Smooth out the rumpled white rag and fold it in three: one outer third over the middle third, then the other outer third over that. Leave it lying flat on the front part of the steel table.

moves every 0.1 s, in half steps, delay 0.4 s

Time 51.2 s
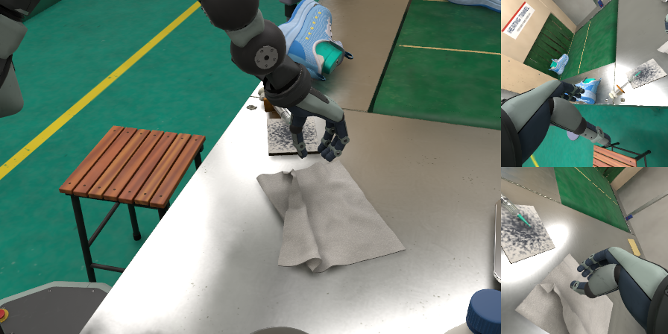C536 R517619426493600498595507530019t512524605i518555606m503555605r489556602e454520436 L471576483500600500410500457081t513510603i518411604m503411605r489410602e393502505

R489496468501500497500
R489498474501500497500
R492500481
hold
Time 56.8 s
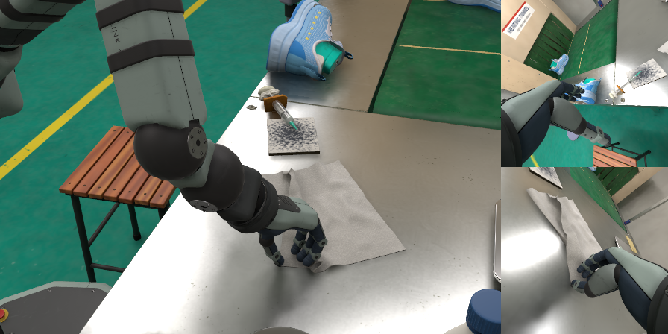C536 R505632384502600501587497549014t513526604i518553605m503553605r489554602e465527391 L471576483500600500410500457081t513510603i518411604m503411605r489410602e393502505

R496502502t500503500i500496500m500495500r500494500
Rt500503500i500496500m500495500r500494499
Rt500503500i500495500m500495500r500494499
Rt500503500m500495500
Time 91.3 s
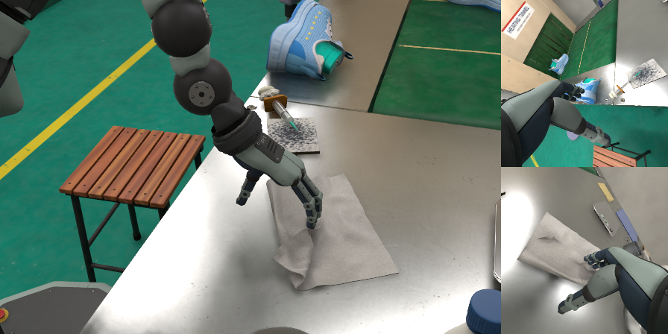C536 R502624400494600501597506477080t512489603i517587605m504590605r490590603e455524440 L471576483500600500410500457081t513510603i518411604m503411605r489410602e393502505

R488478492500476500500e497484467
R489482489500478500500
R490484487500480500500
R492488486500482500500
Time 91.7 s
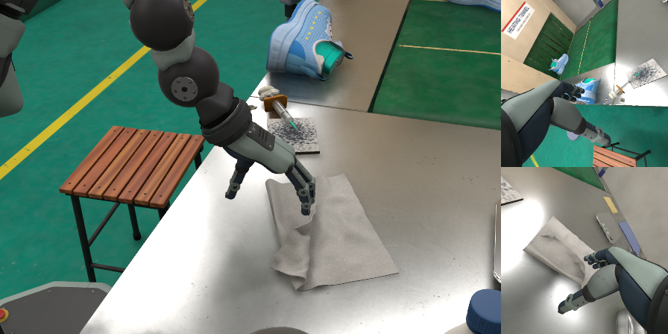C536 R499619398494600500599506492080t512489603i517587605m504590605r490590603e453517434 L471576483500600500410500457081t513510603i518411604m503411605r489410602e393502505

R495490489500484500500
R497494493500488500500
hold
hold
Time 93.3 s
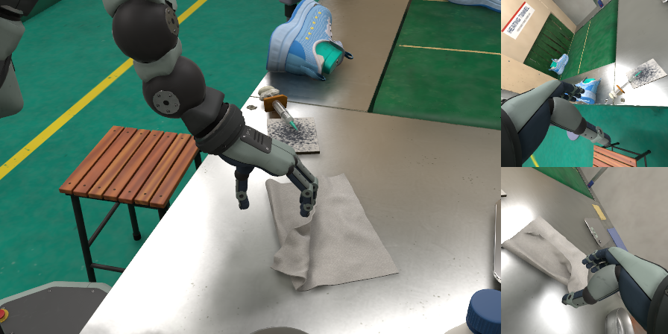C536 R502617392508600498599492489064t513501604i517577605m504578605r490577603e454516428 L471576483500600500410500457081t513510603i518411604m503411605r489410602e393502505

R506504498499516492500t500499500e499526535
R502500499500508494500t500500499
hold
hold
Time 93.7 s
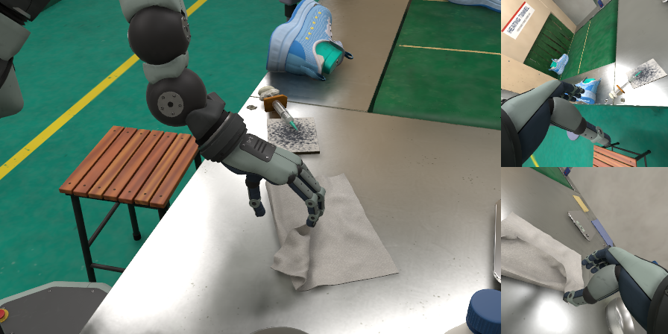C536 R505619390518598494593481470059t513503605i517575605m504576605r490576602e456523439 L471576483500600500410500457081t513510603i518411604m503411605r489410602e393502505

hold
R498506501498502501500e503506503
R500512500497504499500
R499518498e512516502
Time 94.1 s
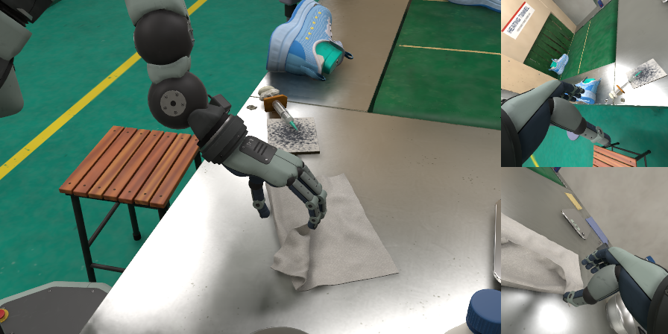C536 R506619390521597493591477465059t513503604i517575605m504576605r490576602e456526443 L471576483500600500410500457081t513510603i518411604m503411605r489410602e393502504

R501522497499504498500e514518498
R503526497498506496500e516524502
R504524498
R501520497499504498500e513520501
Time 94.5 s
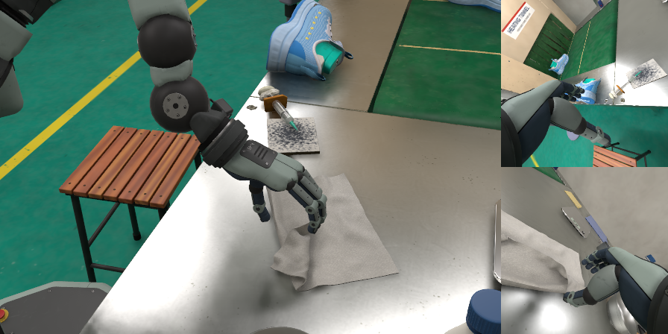C536 R506621390522597491590477464060t513503604i517575605m504576605r490576602e456528444 L471576483500600500410500457081t513510603i518411604m503411605r489410602e393502505

R501514497
R500508500e506508500
hold
R498498501499500498500
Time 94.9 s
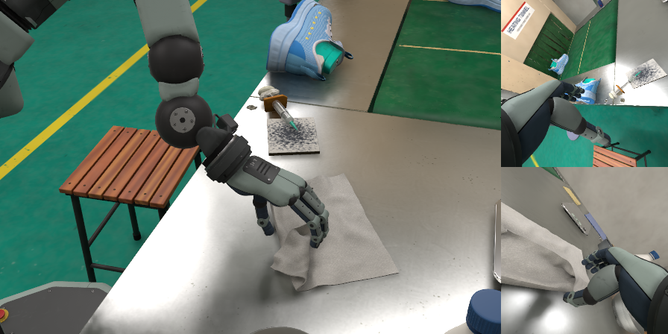C536 R507627389523597490589475462060t513503604i517575605m504576605r490576602e459532444 L471576483500600500410500457081t513510603i518411604m503411605r489410602e393502504

hold
hold
R501496497
R504496494
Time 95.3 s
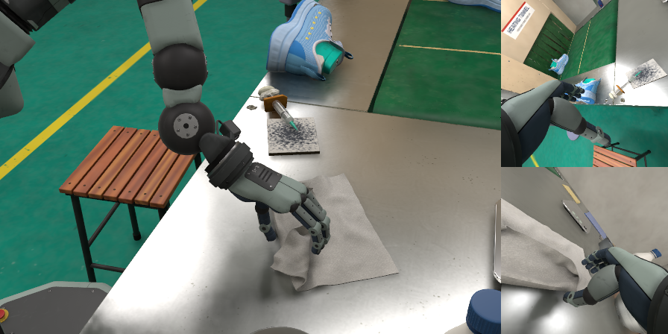C536 R508628389523597490588475461060t513503604i517575605m504576605r490576602e461534443 L471576483500600500410500457081t513510603i518411604m503411605r489410602e393502505

R508494493
R511492491
R514492488500498500500
R515494485500496500500
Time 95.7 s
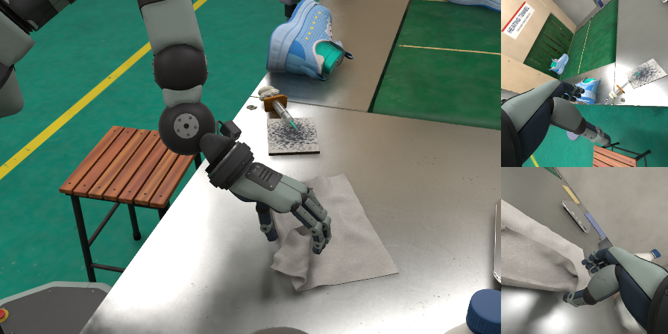C536 R508628388524597489588474461060t513503604i517575605m504576605r490576602e461534443 L471576483500600500410500457081t513510603i518411604m503411605r489410602e393502505

R514496486501494502500
R514496488502494504500
R513496490502494506500
R514492492502492506500
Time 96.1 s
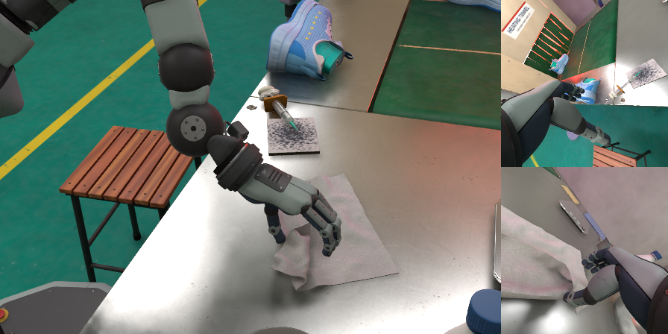C536 R512627386524597490589474462060t513503604i517575605m504576605r490576602e462533440 L471576483500600500410500457081t513510603i518411604m503411605r489410602e393502505

R511490495502490506500
R509490496500492506500
R507490497502494506500
R504492500502494504500
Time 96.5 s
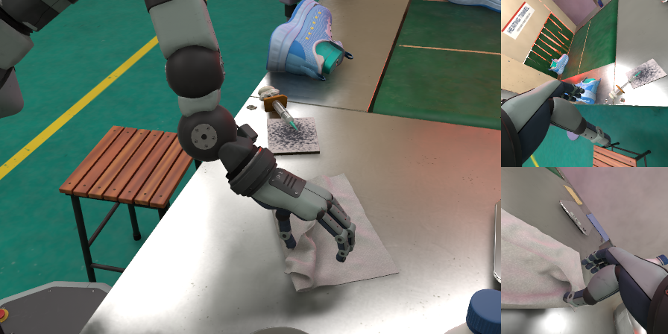C536 R515627383521598492591478465060t513503604i517575605m504576605r490576602e464530433 L471576483500600500410500457081t513510603i518411604m503411605r489410602e393502505

hold
hold
hold
hold
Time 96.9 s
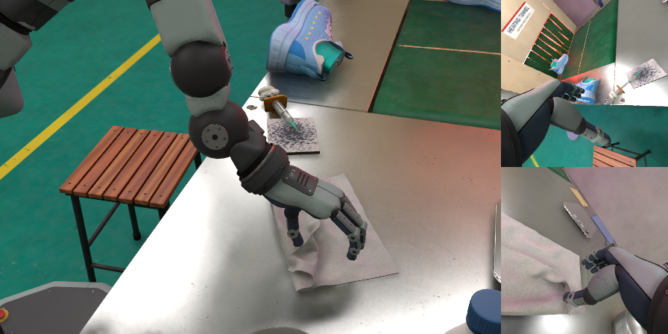C536 R517625383517598494594482470060t513503604i517575605m504576605r490576602e465528428 L471576483500600500410500457081t513510603i518411604m503411605r489410602e393502505

R496502502
R493506503499500498500
R493508503500500496500
R494506502500500494500
R498504501498498496500
R503500497499494498500
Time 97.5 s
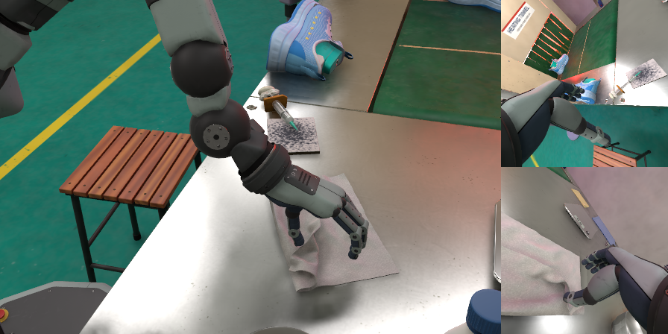C536 R517625383517598494594482471060t513503604i517575605m504576605r490576602e465528427 L471576483500600500410500457081t513510603i518411604m503411605r489410602e393502505

R510498492500494500500
R515498489500492500500
R514498492500490500500
R511498495501490502500
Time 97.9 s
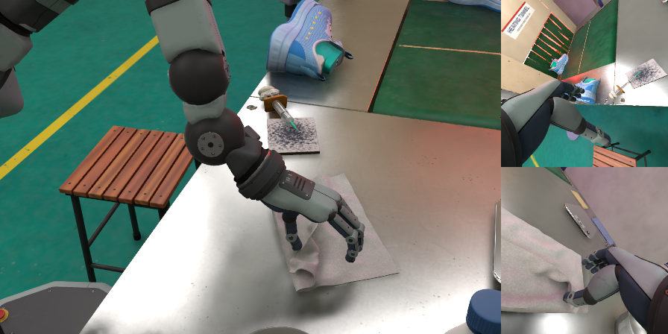C536 R517627383520598494594479472060t513503604i517575605m504576605r490576602e466529427 L471576483500600500410500457081t513510603i518411604m503411605r489410602e393502505

R508496499501490502500
R508496499501490502500
R508496499501492502500
R507498501501492502500
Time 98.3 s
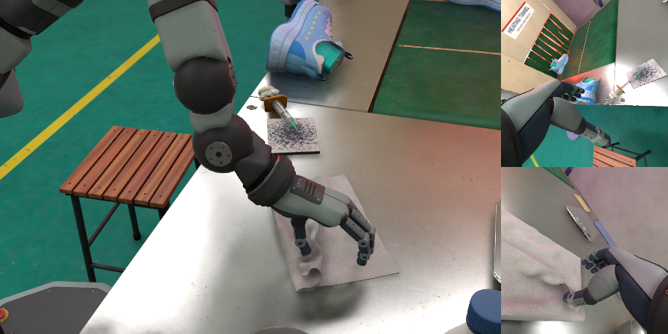C536 R520627381520598495595480478060t513503604i517575605m504576605r490576602e468530423 L471576483500600500410500457081t513510603i518411604m503411605r489410602e393502505

R504498500501494502500
R503498501501496502500
R500498500500498500500
R498498501
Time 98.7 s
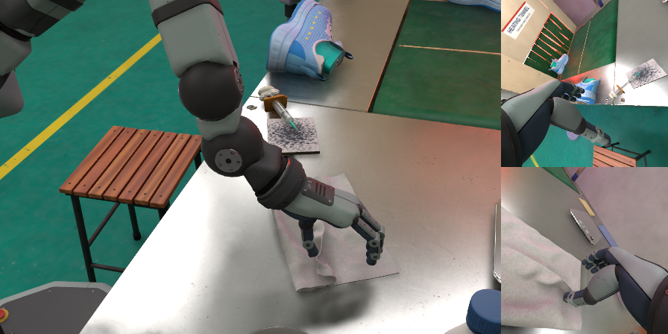C536 R522627381518598497597482485060t513503604i517575605m504576605r490576602e468530419 L471576483500600500410500457081t513510603i518411604m503411605r489410602e393502505

hold
hold
R497490503501496502500
R496480506501494502500
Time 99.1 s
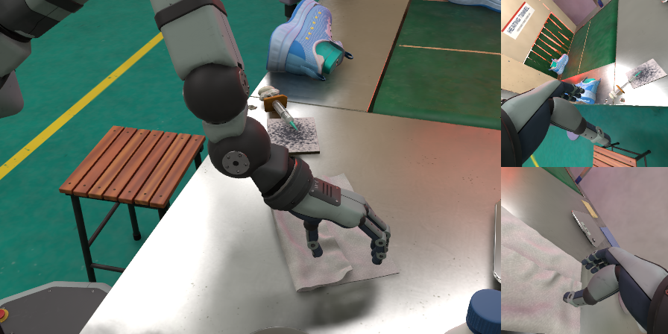C536 R523627381517598498598483488060t513503604i517575605m504576605r490576602e469530417 L471576483500600500410500457081t513510603i518411604m503411605r489410602e393502505

R495474509500492504500
R493472514500490506500
R493472520500492506500
R491474525500494506500
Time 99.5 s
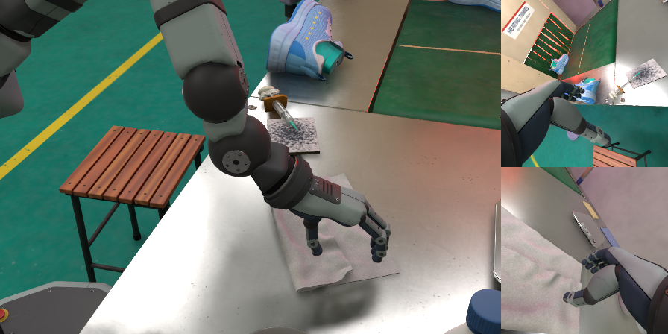C536 R523626381516599499598483490060t513503604i517575605m504576605r490576602e469529417 L471576483500600500410500457081t513510603i518411604m503411605r489410602e393502505

R489478531500494506500
R488480535500492506500
R489482541500492506500
R488486544500492506500
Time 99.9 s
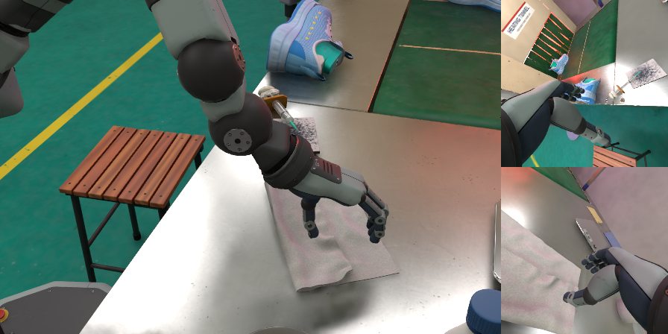C536 R522621385512599500599488495060t513503604i517575605m504576605r490576602e466525418 L471576483500600500410500457081t513510603i518411604m503411605r489410602e393502505

R489490546500494504500
R490492545500494504500
R490494539500494504500
R491496530
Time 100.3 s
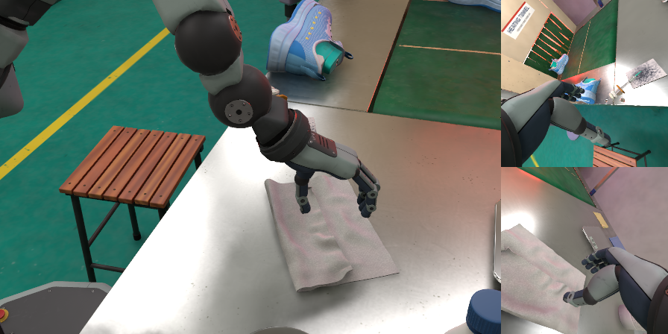C536 R520617393507600500600493501060t513503604i517575605m504576605r490576602e462522423 L471576483500600500410500457081t513510603i518411604m503411605r489410602e393502505

R493498516501498502500
hold
R498498501
hold
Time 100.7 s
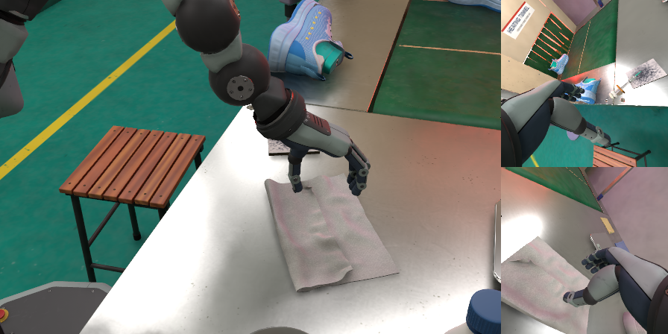C536 R518616401504600500600496505060t513503604i517575605m504576605r490576602e458520429 L471576483500600500410500457081t513510603i518411604m503411605r489410602e393502505

R497500503
R497502510
R496506517500502500500
R496512521
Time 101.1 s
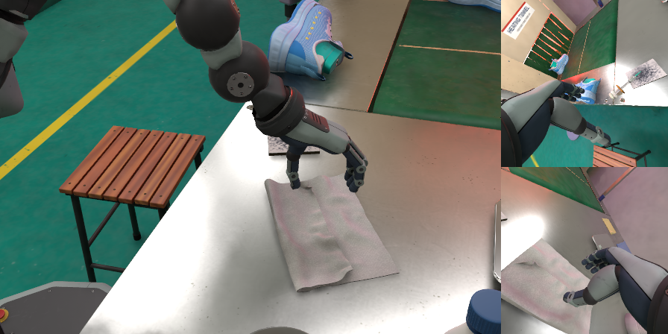C536 R518616402504600501600496506060t513503604i517575605m504576605r490576602e457520430 L471576483500600500410500457081t513510603i518411604m503411605r489410602e393502505

R495516524499502503500
R493518525499502503500
R491520525498504501500
R491524521498504501500
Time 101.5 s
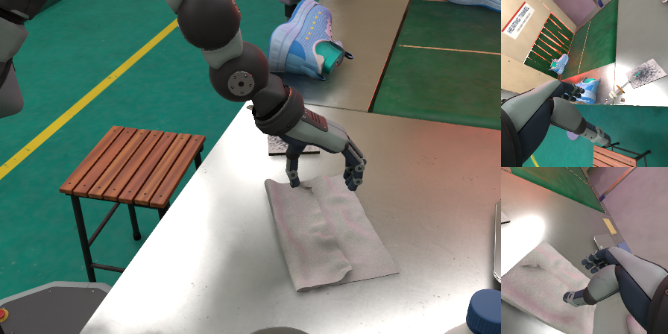C536 R518617405503600501600497505060t513503604i517575605m504576605r490576602e457520432 L471576483500600500410500457081t513510603i518411604m503411605r489410602e393502505

R494524518
R495524515501502502500
R496522512e509522516
R497518510500500500500
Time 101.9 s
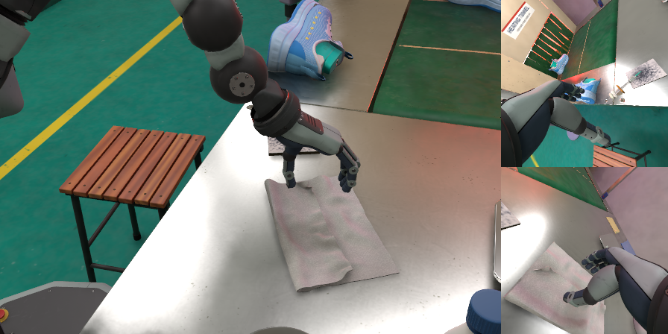C536 R517622410502600500600498503060t513503604i517575605m504576605r490576602e457523437 L471576483500600500410500457081t513510603i518411604m503411605r489410602e393502505

R499516507
R497508503
hold
hold
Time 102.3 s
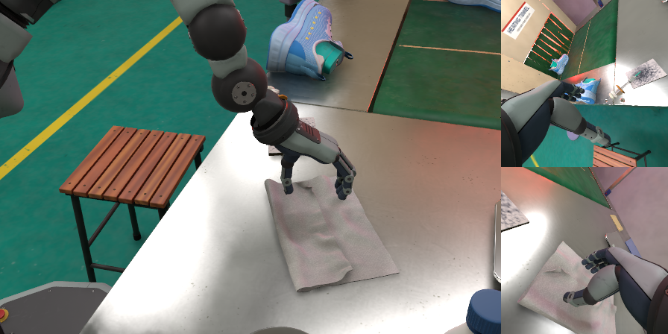C536 R516627413501600500600499501060t513503604i517575605m504576605r490576602e458527440 L471576483500600500410500457081t513510603i518411604m503411605r489410602e393502505

hold
R498500501
R498504501
R498506501
R498506501
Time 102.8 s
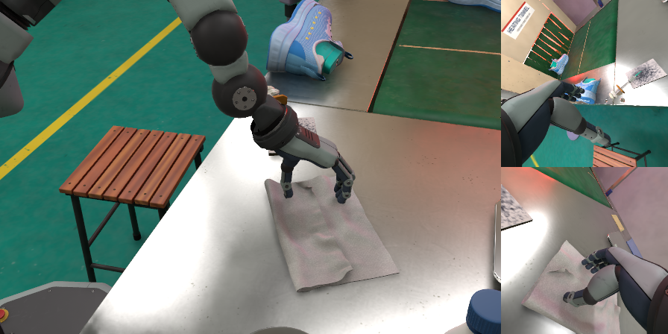C536 R516629413501600500600499502060t513503604i517575605m504576605r490576602e459529441 L471576483500600500410500457081t513510603i518411604m503411605r489410602e393502504

R496506502
R496506502
R496506500
R497506499
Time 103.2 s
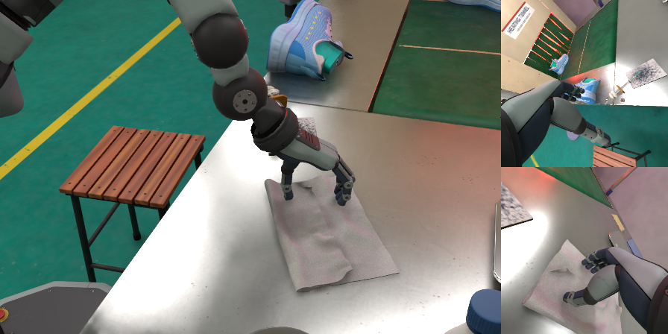C536 R516630413501600500600499502060t513503604i517575605m504576605r490576602e459530441 L471576483500600500410500457081t513510603i518411604m503411605r489410602e393502504

R498504501
R498498501
hold
hold
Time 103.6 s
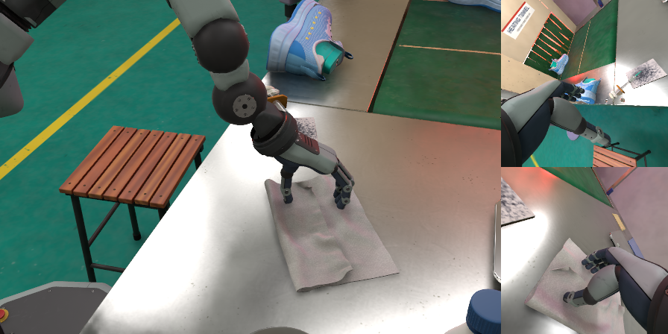C536 R516632413501600500600499502060t513503604i517575605m504576605r490576602e460531441 L471576483500600500410500457081t513510603i518411604m503411605r489410602e393502504

Rt500501501
hold
hold
hold
R498500501
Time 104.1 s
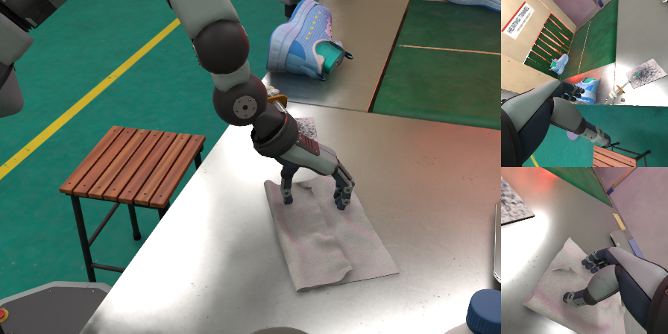C536 R516632413501600500600499502060t513503604i517575605m504575605r490576602e460531441 L471576483500600500410500457081t513510603i518411604m503411605r489410602e393502505

hold
R498502501
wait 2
R496502500t500498499i500503500m500503500r500503500
R491502499t500493499i500507500m500507500r500506500
R487502501t500488499i500510500m500510500r500509500
R486502502t500488498i500507500r500507500
R487502501t501490498m499507500
